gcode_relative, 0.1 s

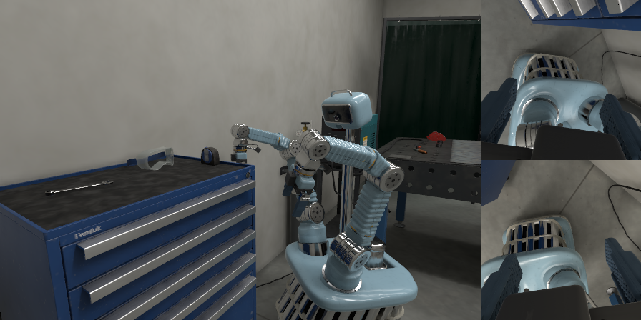R 424 -203 839, 0 0 -100, 0 -100 0, 94. L 327 289 866, 16 -38 -91, 3 -92 38, 94. Camera 624 1164 1190, -14 -97 -19, -99 15 -2

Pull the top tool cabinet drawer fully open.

T2 G91 G1 X5.0 Y11.8 Z0.3 A-3.3 B-0.9 C0.5 S94.0
